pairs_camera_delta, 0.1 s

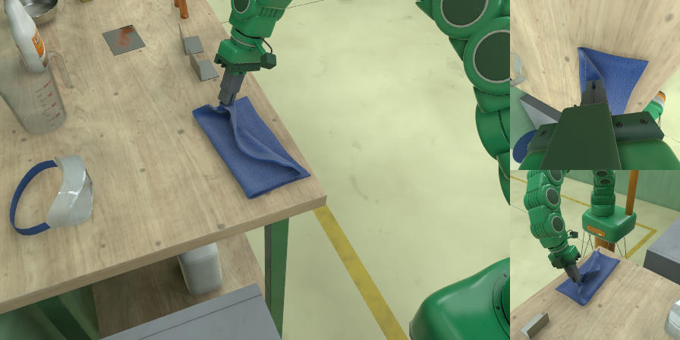R -62 -162 1015, -32 79 53, 68 -20 71, 4. Camera 728, -2 -65 -76

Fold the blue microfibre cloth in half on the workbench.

position x=+13 y=-12 z=+28 rotation rx=-4.2 ry=+2.2 rz=+7.4 grip=+2
